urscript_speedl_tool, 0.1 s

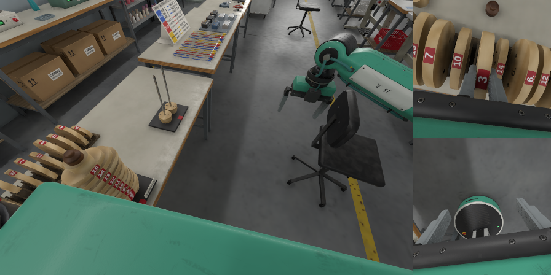R 328 402 423, 0 100 0, 95 0 -30, 110. L -777 541 222, 33 94 -9, -23 -1 -97, 20. Base. Camera 1456, 0 80 60, 100 0 0

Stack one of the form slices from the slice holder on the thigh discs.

speedl(in_tool([-0.004, 0.001, -0.002, 0.00, 0.00, 0.00]), a=5) # right
rq_move(0) # right
speedl(in_tool([0.167, 0.009, -0.061, 0.09, -0.54, -0.41]), a=5) # left
rq_move(254) # left
set_base([0.000, 0.000, 0.00])
